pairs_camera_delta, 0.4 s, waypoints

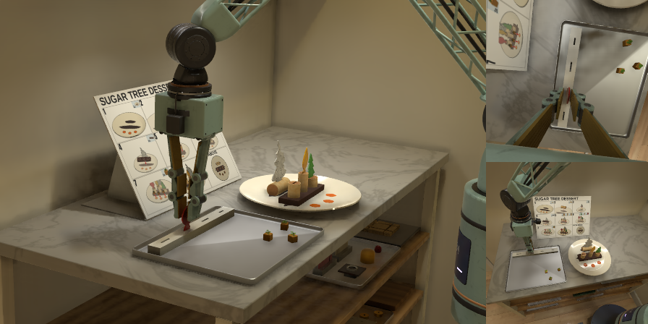R -117 95 1697, -4 97 26, 88 16 -45, 20. Base. Camera 608, 4 -96 -26

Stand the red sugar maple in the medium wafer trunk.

position x=+0 y=+0 z=+0 rotation rx=+0.0 ry=+0.0 rz=+0.1 grip=-20 | base forward=+0 left=+0 turn_left=+0.0
